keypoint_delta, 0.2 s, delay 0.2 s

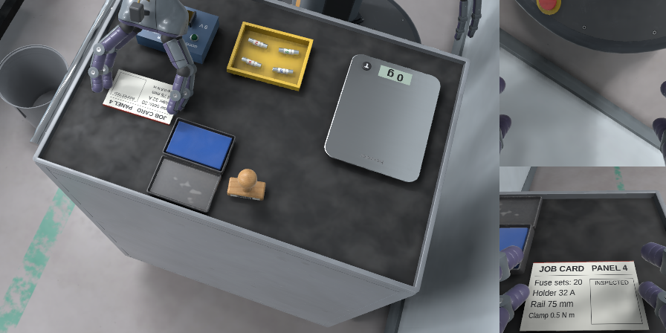R -166 829 446, -23 62 -75, -96 0 29, 117, tips 22 -68 176, 22 68 176, -22 70 175, -22 -68 176. L 697 1386 1050, 4 100 -9, -23 9 97, 151, tips 22 87 176, 22 -87 176, -22 -87 176, -22 87 176. Camera 1821, 3 94 35, 100 -3 0

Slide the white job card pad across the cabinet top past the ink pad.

R493507487500496495492497503t500500500i500500500m500494501r500509501 L500500499499499501500500501
